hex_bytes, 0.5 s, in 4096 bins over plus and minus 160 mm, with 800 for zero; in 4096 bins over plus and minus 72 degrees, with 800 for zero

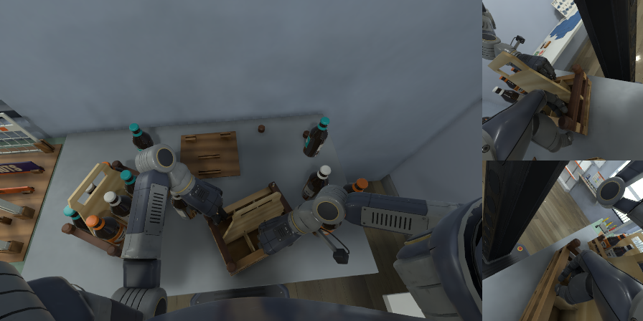R 85 687 123, -6 99 9, -89 -1 -45, 0, tips 15 37 124, 16 57 126, 6 44 74, -9 40 67, -21 39 59. L -94 665 201, 0 100 0, -91 0 42, 38, tips 15 -20 125, 24 -73 126, 6 -73 125, -10 -41 64, -21 -39 57. Base. Head -6 60. Camera 774, 0 87 50, 100 0 0

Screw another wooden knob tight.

8038027FF800800800F6B8008008008008008008008008008008008008008008007FE80E7FC8057FB3139B580080080080080080080080080080180D8097F780280D800800800800800
